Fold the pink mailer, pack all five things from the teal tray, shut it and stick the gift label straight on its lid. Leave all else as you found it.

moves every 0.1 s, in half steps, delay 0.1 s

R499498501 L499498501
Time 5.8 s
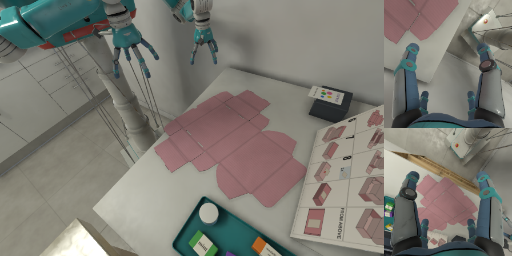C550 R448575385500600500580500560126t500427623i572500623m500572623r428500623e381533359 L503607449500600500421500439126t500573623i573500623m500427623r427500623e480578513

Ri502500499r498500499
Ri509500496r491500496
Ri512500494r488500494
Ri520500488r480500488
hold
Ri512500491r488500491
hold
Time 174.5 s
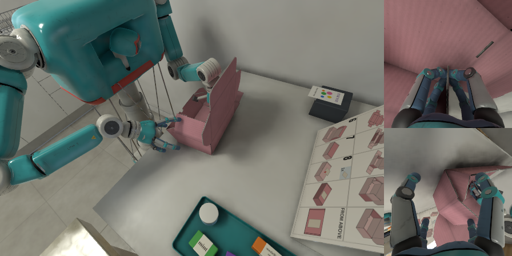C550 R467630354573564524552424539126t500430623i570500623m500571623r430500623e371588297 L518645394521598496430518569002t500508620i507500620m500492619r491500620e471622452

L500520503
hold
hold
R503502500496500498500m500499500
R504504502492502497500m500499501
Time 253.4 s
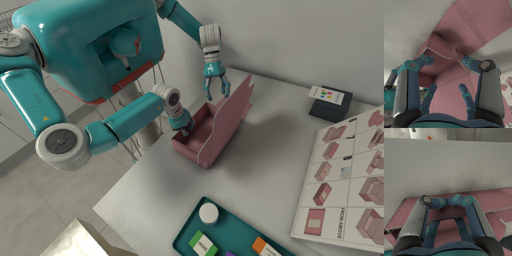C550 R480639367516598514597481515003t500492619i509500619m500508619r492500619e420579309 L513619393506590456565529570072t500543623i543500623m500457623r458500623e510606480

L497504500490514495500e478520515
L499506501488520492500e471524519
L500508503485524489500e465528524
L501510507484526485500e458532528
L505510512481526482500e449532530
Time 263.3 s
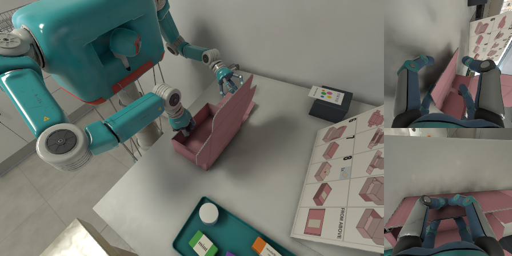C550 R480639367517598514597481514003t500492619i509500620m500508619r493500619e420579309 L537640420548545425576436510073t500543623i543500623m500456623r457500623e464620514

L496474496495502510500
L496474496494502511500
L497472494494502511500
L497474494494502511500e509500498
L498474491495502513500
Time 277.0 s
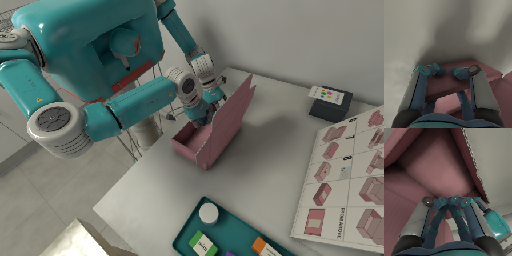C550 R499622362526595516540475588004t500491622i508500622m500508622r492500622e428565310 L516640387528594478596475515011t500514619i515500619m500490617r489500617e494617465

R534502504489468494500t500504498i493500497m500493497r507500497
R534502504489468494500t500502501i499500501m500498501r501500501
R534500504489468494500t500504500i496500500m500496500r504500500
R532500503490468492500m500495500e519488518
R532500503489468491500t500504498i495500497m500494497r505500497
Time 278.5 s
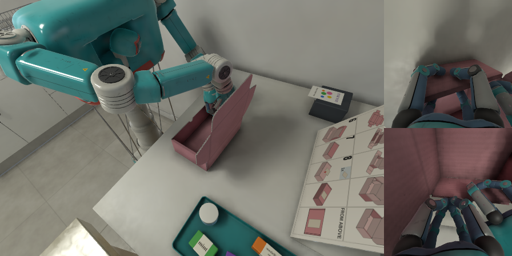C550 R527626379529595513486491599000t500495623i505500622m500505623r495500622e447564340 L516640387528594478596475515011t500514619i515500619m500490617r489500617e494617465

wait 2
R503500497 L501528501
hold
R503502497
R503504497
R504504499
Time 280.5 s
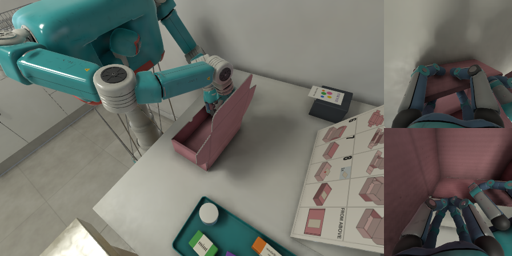C550 R527628378530595513486491599000t500495622i505500622m500505623r495500622e448565341 L516640387528594478596475515011t500514619i515500619m500490617r489500617e494617465

R497520494
R496524493
R496528490 L501530501
R496532490
R495534488
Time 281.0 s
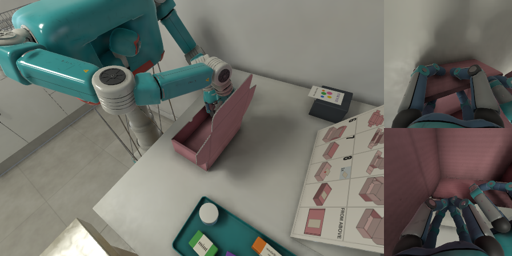C550 R527628378531594513485491599000t500496622i505500622m500505623r494500622e447565341 L516640387528593478596475515011t500514619i515500619m500490617r489500617e494617465

Rt500524481
R495534488
hold
R495536488 Li474500483r522500484
hold
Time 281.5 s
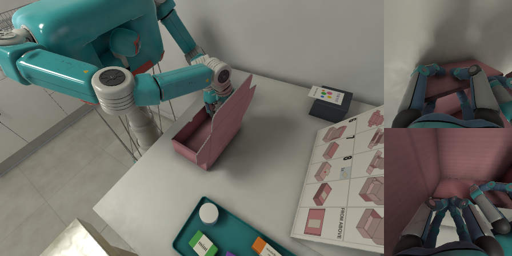C550 R527629378531594514485491598000t500496622i505500622m500505623r494500622e447566340 L516640387528593478596475515011t500514618i515500618m500489617r489500618e494617465

L501530501
hold
R495536488
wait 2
R495514488 L501524501
R495494486i467500469m500465467r534500468 L501516501
R484486474t500518487i473500479m500472477r527500478 L501510501501498501500
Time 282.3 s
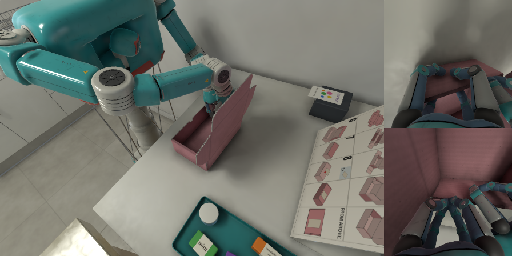C550 R527629378530594514485491598000t500495622i505500622m500506623r495500622e447566340 L516640387528594479596475514011t500514618i515500618m500489617r489500618e494617465

R471484459t500505496i490500493m500489492r510500493 L501506501r521500484
R468486462t500495500i504500500m500504499r496500500 L501504501t500491495i482500490m500513492r514500491
R468488462i505500501m500505500r495500501 Lt500502502i497500500m500498501r499500501
R468488462t500494500i507500500m500506500r494500500 Lt500510504i509500504m500487505r487500505
R468488465m500505500r495500500 L500502500t500511505i511500505m500485506r485500506
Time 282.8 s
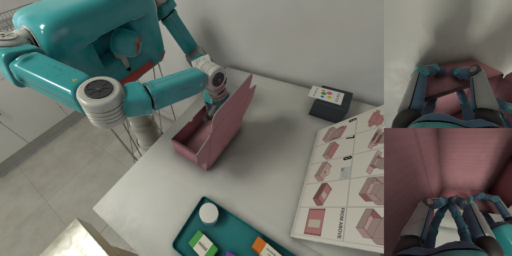C550 R520626369529595513486491599005t500491623i509500623m500509623r491500623e442564328 L516640387528594479596475515012t500515619i515500619m500489618r489500618e494617465

R463490469496500501500t500494500i506500500m500506500r494500500 L500488500497498500500t500511504i512500504m500484505r484500505
R457494471490500501500t500496501e475484461 L499468501494498497500t500504502i506500502m500493502r492500502
R453494472490502501500t500494501i506500501m500506501r494500501 L498458504493500495500t500501500i502500500m500498500r498500500
R454492474490502501500m500505500r495500500 L498456504492500497500
R454494474490502501500t500494500i506500500m500506500r494500500 L499458501493500498500i499500500
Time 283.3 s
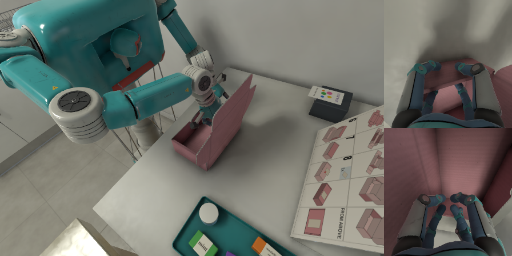C550 R509624359529595507487497599021t500483623i517500623m500517623r483500623e434561314 L516634387530592476595474517039t500526624i526500623m500474623r474500624e495616465

R453496475490502501500t500497500i503500500m500503500r496500500 L499462501494500497500t500498500i499500500m500501500r502500500
R452498474489502502500t500494500i506500500m500506500r494500500 L496468496494500500500t500495498i494500498m500506498r507500498
R452498474489502502500t500497500i504500500m500504500r496500500 L493476490493500504500t500496500i497500500m500503500r504500500
R453498472490502501500t500494500i507500500m500507500r493500500 L491484481493502507500t500495499i493500498m500507498r507500498
R456498473490502501500r495500500 L491490476491502508500t500490496i485500494m500515494r515500494e489502483
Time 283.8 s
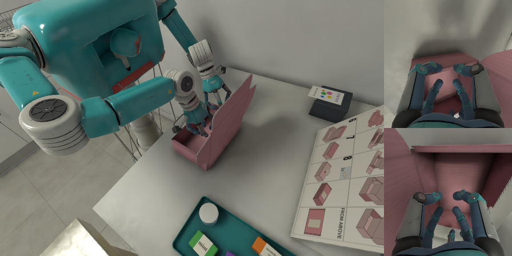C550 R497624352528596498488506599033t500476623i523500623m500523623r477500623e428559308 L515626386529591470595475518031t500522622i522500622m500477622r478500623e496615464

R459500473489502502500 L490492471491502511500t500499500i498500500m500502500r501500500e487502480
R460502474487502501500 L486492470491504514500t500494498i492500497m500508497r509500497e490502480
R461504476486500502500 L490490471490504512500t500502503i504500504m500496504r496500504
R460504474487502504500 L491492473491504511500t500499500i498500500m500502500r503500500
R461502476489502502500 L491494470495502510500t500491496i487500494m500513494r513500493
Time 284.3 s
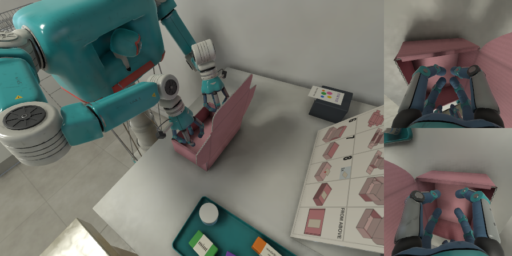C550 R485625344527595485490518598042t500472623i528500623m500528623r472500623e421557302 L512624377518590461598488517018t500516622i515500621m500485621r486500622e493615458

R463506477489502502500 L492496467498502510500t500497501i498500501m500502501r503500501
R477514486 L492496464501502510500m500499503
R492524497 L493496463499502511500t500501503i504500504m500497504r496500504
R497528503499500501500 L495496462499502511500t500497501i499500502m500501502r501500502
R497530506e507514507 L492496459499502511500t500495500i497500501m500504501r504500501
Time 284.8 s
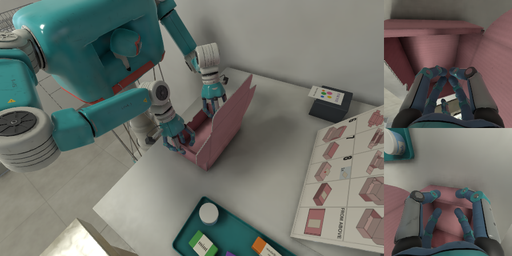C550 R479629340525594479491524597042t500472623i528500623m500528623r472500623e418559300 L510624367508591460599498515012t500513623i512500622m500487623r489500623e494612449

R497542503 L490496463499502511500t500495500i496500500m500505500
R496550501 L492496467498502510500t500495500i495500500m500506500r506500500
R497532503 L495496480500502506500t500495500i495500500m500506499r506500499
R499508501 Lt500495500i495500500m500506500
Lt500495498i494500497m500507497r508500496
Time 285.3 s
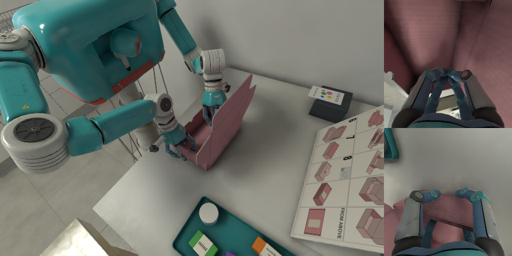C550 R478639340525595479491524597042t500472623i528500623m500528623r472500623e419564302 L509624359500592460599506513002t500507624i509500624m500492624r492500625e493608443

Lt500487492i482500489m500518489r519500488
Rt500502500i497500500m500497500r503500500 L496498498t500478484i470500477m500530476r532500476
R503498506502498496500t500505498i494500498m500494498r506500498 L491498484503500500500t500472477i463500465m500538464r539500463
R504498510503498494500t500504500i497500500m500497500r503500500 L486498470504502502500
Rt500505500i495500500m500496500r504500500 L483498464504502502500i464500466m500536465
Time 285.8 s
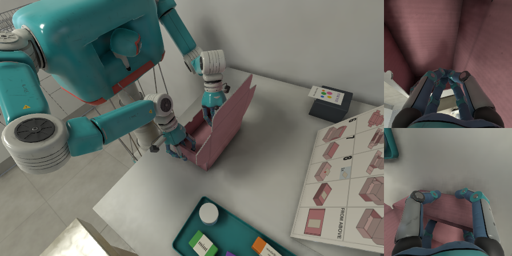C550 R479640341526594479490524597038t500474623i526500623m500526623r474500623e419564302 L508624358499592461599506513000t500505623i506500623m500495623r494500624e493608442

R500496503t500507501i493500501m500493501r507500501 L482498465506502503500r538500464
R500496503499500499500t500509500i491500500m500491500r509500500 L482498465507502502500e489480461
Rt500508497i489500496m500489496r511500496 L482496465e490480466
Rt500503500i497500500m500497500r503500500 L488496478503500500500e512480486
Rt500505498i494500497m500494497r506500497 Le532480506
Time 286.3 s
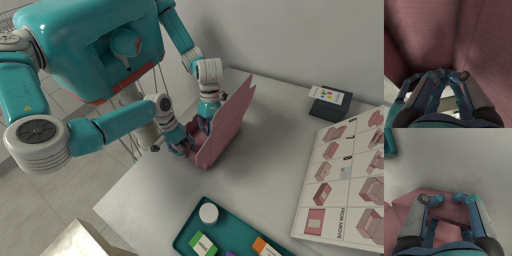C550 R479640341528594480491524597019t500484623i516500623m500516623r484500622e419565302 L503625348497594466599507512000t500505623i506500623m500495623r495500624e491602432

Rt500514493i482500490m500481490r518500490 Le540482515
Rt500523485i469500478m500469478r530500478 L499496501e539478513
Rt500523483i469500475m500469475r531500476 L489498488e527476500
Rt500522484i470500476 L481498474e506478483
L475498466
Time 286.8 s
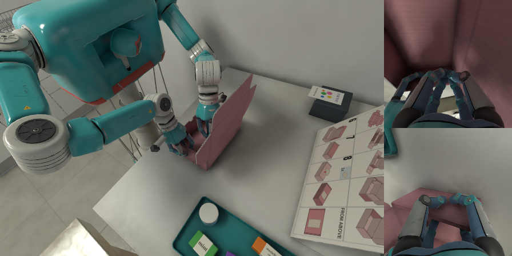C550 R479640341528594480491524597011t500488621i512500621m500513621r487500621e419565302 L502625346497594466599507512000t500505623i506500623m500495623r495500624e500596433

Rt500521485 L473496465
L475496463
L475498463
L472504463
L472508466
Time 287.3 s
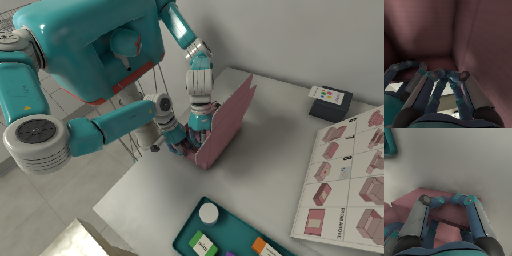C550 R479640341528594480490524597011t500489621i512500621m500513621r487500621e419565302 L495626335497594466599508512000t500505623i506500623m500495623r495500624e494590423

L481504479
hold
hold
hold
R499502501
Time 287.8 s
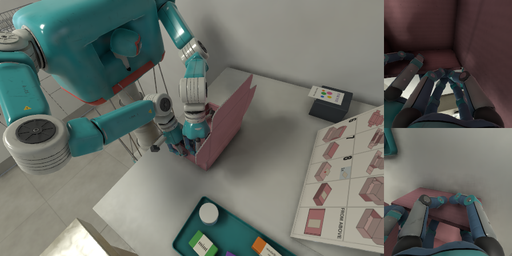C550 R479640341528594480490524597011t500489621i512500621m500513621r487500621e419565302 L492627331497594466599507512000t500505623i506500623m500495623r495500624e492589421

R499508501
R499510501
R499516501 L500498500
R499522501
R499524501
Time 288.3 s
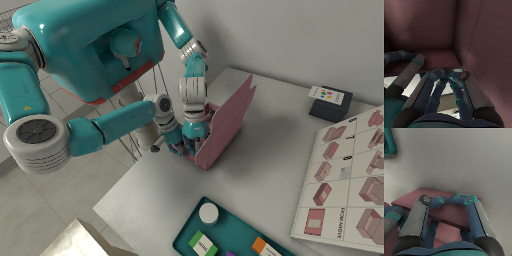C550 R479640341528594479491524597011t500489621i512500621m500513621r487500621e419565302 L492627331497594466599507512000t500505623i506500623m500495623r495500624e492589421

R499526501
hold
hold
hold
R499526501
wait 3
L501502499
L501504499
L501504499
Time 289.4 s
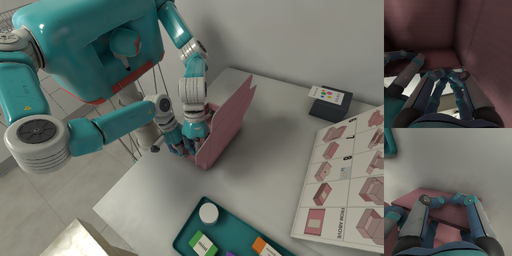C550 R479640341529593479491524597011t500489621i512500620m500513620r488500620e419566302 L491627331497594466599507512000t500505623i506500623m500495623r495500624e492589421

L501504499
L503504500
L503504500
L501500499
hold
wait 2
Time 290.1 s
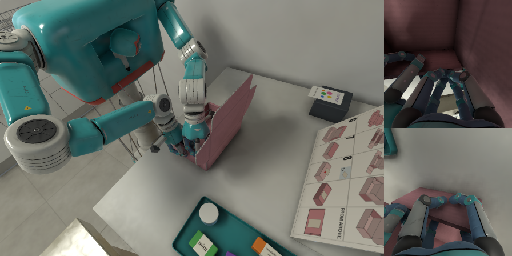C550 R479640341529593479491524597011t500489621i512500620m500513620r488500620e419566302 L491628331497594466599507512000t500505623i506500623m500495623r495500624e492589421

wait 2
L503502500
L504506502
L506512503
L506518503
L507524505
L508528506t500474479i465500467
R499528501 L508532509
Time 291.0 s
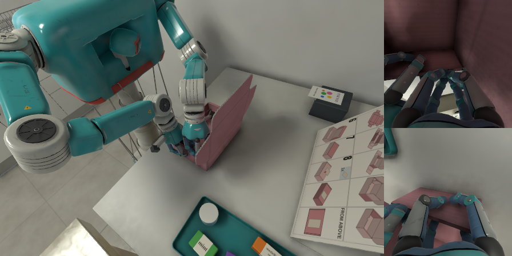C550 R479640341529593479491525596011t500489621i512500620m500513620r488500620e419566302 L491628331497594465599507511000t500504623i505500623m500495623r494500624e492590421

L509536510
L509538510
hold
L509540510
hold
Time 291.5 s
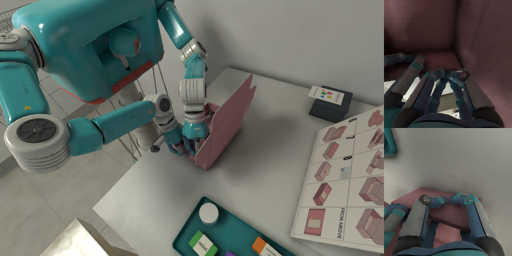C550 R479640342529593479491525596011t500489621i512500620m500513620r488500620e419566302 L492628332497593463599507511000t500504622i505500622m500495623r494500624e493591422

hold
L510540508
R497528497
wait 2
R497530497
hold
R496530496
hold
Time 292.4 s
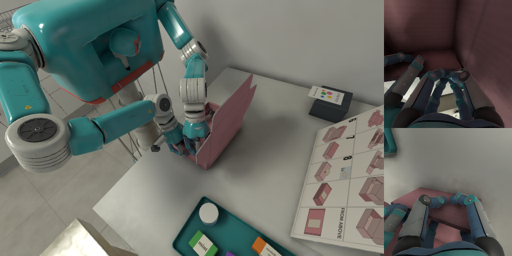C550 R480640342530593479491525596011t500489621i512500620m500513620r488500620e419566302 L492628332498593464599507511000t500504622i505500622m500495623r494500624e493591422

hold
R496524496 L504516502
R496516496 L504496502
R495510494500500503500 L516488518501498501500
R495504494t500516489i476500483m500476483r524500483 L527484538497498500500
Rt500506497i491500496m500491496r509500496 L530486551496498498500
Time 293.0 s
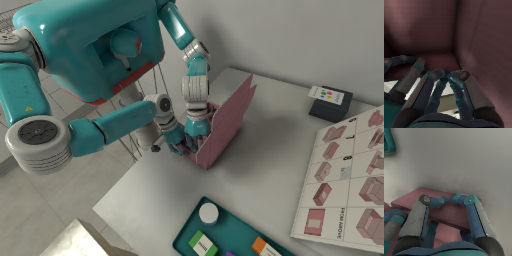C550 R480640342529594480490524597011t500489621i512500621m500513621r488500620e419566302 L494627335497594465599507512000t500504623i506500623m500495623r494500624e494591423

Rt500499500i501500500m500501500r499500500 L527486551496500498500
Rt500498500i502500500m500502500r498500500 L527486551496500498500
R497500497t500497500i504500500m500503500r497500500 L529486549497498497500m500536466
R500474497t500496500i505500500m500504500r496500500 L527488551497498494500t500480485i472500477m500529476r530500474
R502444496t500490501i510500501m500509501r491500501 L526490555496498490500t500493495i488500492m500512492r513500491
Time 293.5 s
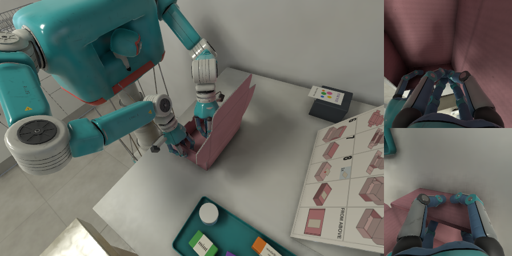C550 R479640341528594480490524597017t500485621i515500621m500516621r484500621e419566302 L502624349500592462599505513000t500504623i506500623m500495623r494500624e502598436

R501428499t500489502i510500502m500510502r489500502 L526492558496498490500t500505500i504500500m500496499r496500499
R500428497501502499500t500492502i507500502m500507502r492500502 L524492559498498489500t500504500i503500500m500496500
R494452481506512500500t500497501r497500501 L526492558498498489500t500507500i506500500m500493500r494500499
R486480467508524500500t500499500i502500501r499500501 L524492556496498490500t500504500i503500500m500496500r497500500e510516553
R482492460510530499500m500501500 L522490556496498490500t500506500i506500500m500494500r494500500e508516553
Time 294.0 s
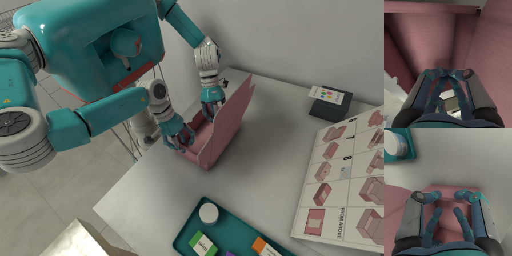C550 R479625338527594480496522598037t500475623i524500623m500525623r475500623e417556299 L510622364510591459599496515008t500511623i510500623m500490623r490500623e507602451

R481492458511530501500 L522488556498498489500i504500500r496500500e509512551
R479492459511530501500 L526490558498498489500t500505500i506500500m500494500r494500500
R482490460510530499500i501500500m500501500r499500500 L526492558498498489500
R482492460511530501500 L526490558498498489500t500504500i505500500m500495500r495500500
R482492457511530501500 L522488553496498490500t500503500
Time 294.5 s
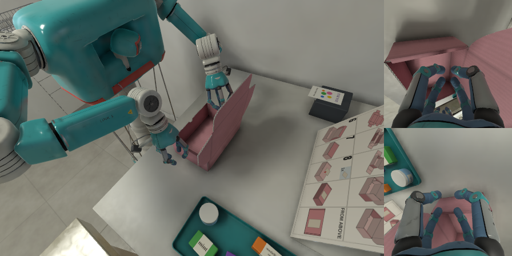C550 R473624326521596484527510596038t500474623i526500623m500526623r474500623e405556293 L518620381521587456597485517022t500518623i517500623m500482623r482500623e510605469

R481492455510530499500 L514492533
R481492458510528499500t500499500m500501500
R489500458508530500500 L499498501
R502508458508534500500
R505510458508536500500
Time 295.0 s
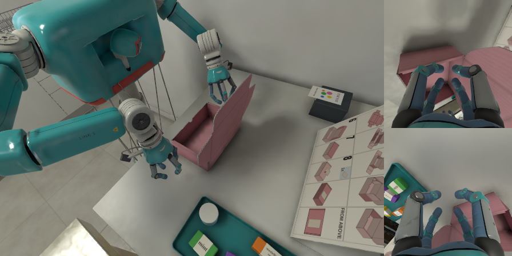C550 R470623315518597486551503586040t500474623i526500623m500527623r474500623e398555290 L520619385523586455597483518026t500520623i520500623m500480623r480500623e511605474

R505510458507536502500i501500500
R505508458506536500500
R503508459507536499500
R503510459507536499500
R503510459507536502500t500499500r499500500e501504501
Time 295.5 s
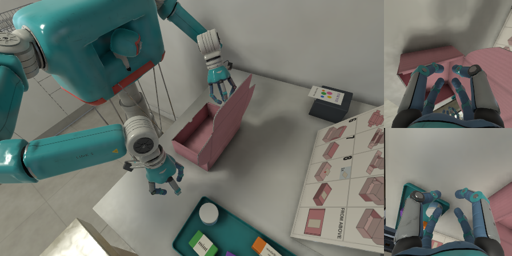C550 R472627303513598489577497564040t500473623i527500623m500527623r474500623e397558290 L520619385523586455597483518026t500520623i520500623m500480623r480500623e511605474

R503510459507534502500e504502502
R503508459507534499500
R502510460507536499500
R500508462506536500500i501500500m500501500
R502510460507534502500
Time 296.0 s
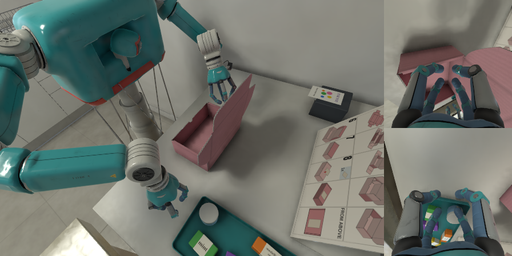C550 R473631291509599492595494531041t500473623i527500623m500527623r473500623e398560291 L520619385523586455597483518026t500520623i520500623m500480623r480500623e511605474

R503510465507532502500
R500506479503520500500
hold
R500496500
hold
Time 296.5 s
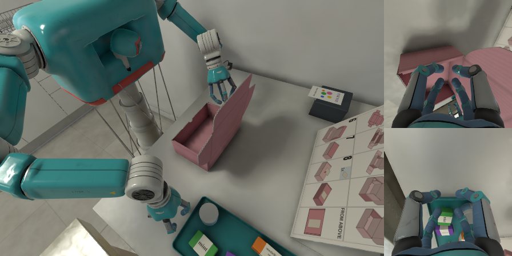C550 R473633286507600494599494516042t500473623i528500623m500528623r473500623e399562291 L520619385523586455597483518026t500520623i520500623m500480623r480500623e511605474

hold
R499496501
hold
L503496506
L512494522497500497500e492508521
L526492549495500494500e482516549
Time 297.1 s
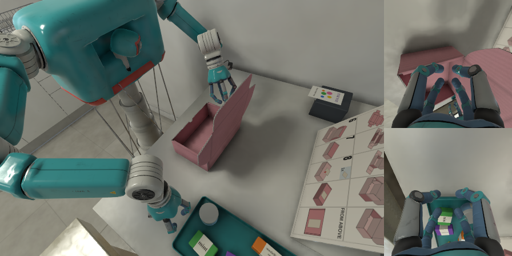C550 R473633286507600494599494516042t500473623i528500623m500528623r473500623e399562291 L521619387524586455597482518026t500520623i520500623m500480623r480500623e510606476

L536488578493498493500e477518575
L540486591495498488500e473516587
L535486582496498487500e474510575
L522488556498500489500e481506550
L507492526
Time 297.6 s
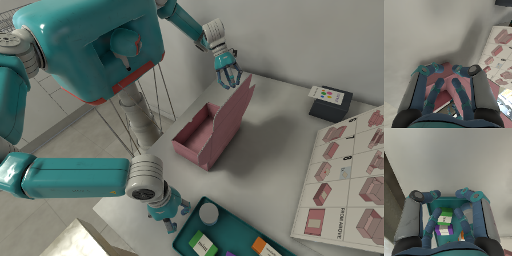C550 R473633286507600494599494516042t500473623i528500623m500528623r473500623e399562291 L530616407532581451595474520026t500520623i520500623m500480623r480500623e504609495

hold
hold
hold
R503504492503502503500t500496500i504500500m500504500r496500500
R508510482507502507500
R509514478508500509500t500493500i507500500m500507500r493500500
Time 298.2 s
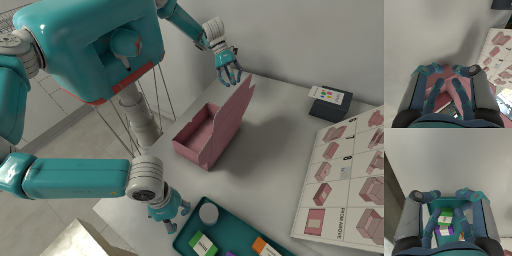C550 R474634285505600495599495515045t500471623i529500623m500529623r471500624e402563293 L531616408533581451594474520026t500520623i520500623m500480623r480500623e504610496

R509514481507500507500i505500500
R505522487504500504500
R502532496
R499536501
R499532501
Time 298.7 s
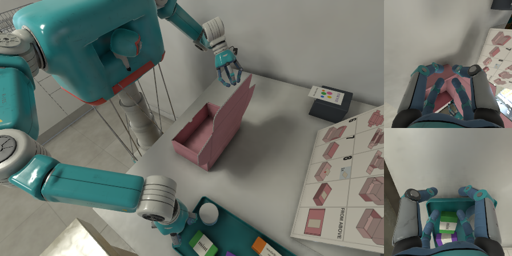C550 R475640281501600500599499515057t500465623i535500623m500535623r465500624e407567296 L531616408533581451594474520026t500520623i520500623m500480623r480500623e504610496

R499518501
R499504501
hold
hold
R499498501
R499500501
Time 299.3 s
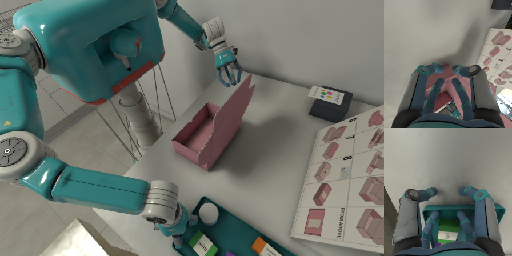C550 R475645281501600500599499515057t500465623i535500623m500535623r465500624e408570297 L531616407533581451594474520026t500520623i520500623m500480623r480500623e504610495

R499502501
R499504501
R499504501
R499496501
Rr499500500
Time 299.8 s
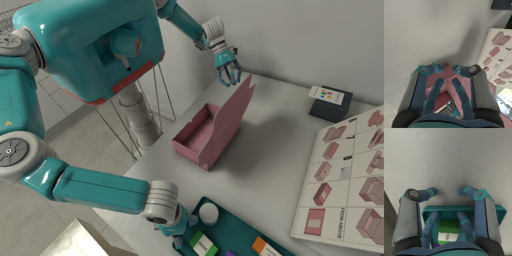C550 R475646281501600499599499515057t500465623i535500623m500535623r465500623e408570297 L531616408533581451594474520026t500520623i520500623m500480623r480500623e504609495

hold
hold
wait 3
R494498503
R493498504
R491498505
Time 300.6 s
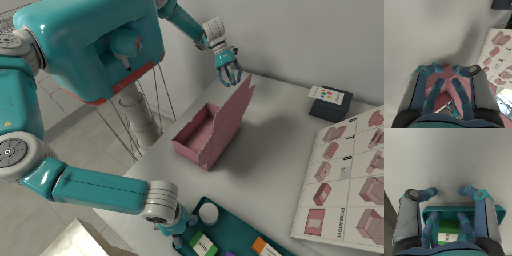C550 R475646282501600500599499515057t500465623i535500623m500535623r465500623e407570297 L531616408533581451594474520026t500520623i520500623m500480623r480500623e504610496

R491498505501500501500
R491498508r501500500
R490498507
R490498507
R490498507m500499500
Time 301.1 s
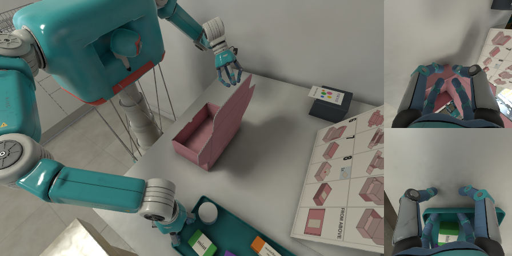C550 R473646283500600500599500515058t500465623i535500623m500536623r464500623e405570296 L531616407533581451594474520026t500520623i520500623m500480623r480500623e504610496

R490500507r502500500
R491500505
hold
Rr503500500
R497500503500498503500
